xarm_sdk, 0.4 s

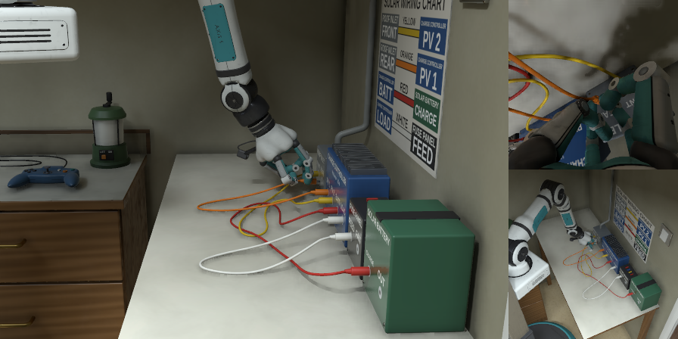R 684 69 47, 53 -21 -82, 76 -30 57, 25, tips 0 28 100, 26 -8 108, 13 12 146, -11 11 146, -25 -8 109. Base. Camera -27 -1052 456, 45 85 -28, 89 -46 0
arm.set_servo_cartesian([683.8, 69.4, 46.9, 145.0, 0.0, 68.2])
arm.set_gripper_position(132)
arm.move_thumb(0.0, 28.1, 100.2)
arm.move_index(25.6, -8.2, 107.8)
arm.move_middle(12.8, 11.5, 146.4)
arm.move_ring(-10.9, 11.0, 146.0)
arm.move_little(-25.4, -8.5, 108.7)
base.move(0.0, 0.0, 0.0)

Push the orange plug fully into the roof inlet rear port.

arm.set_servo_cartesian([697.9, 62.7, 48.6, 144.9, -0.3, 68.5])
arm.set_gripper_position(32)
arm.move_thumb(0.0, 28.0, 100.3)
arm.move_index(25.7, -8.1, 107.9)
arm.move_middle(3.0, 10.0, 143.1)
arm.move_ring(-1.0, 7.2, 141.5)
arm.move_little(-24.7, -8.2, 108.7)
base.move(0.1, -0.1, 0.0)
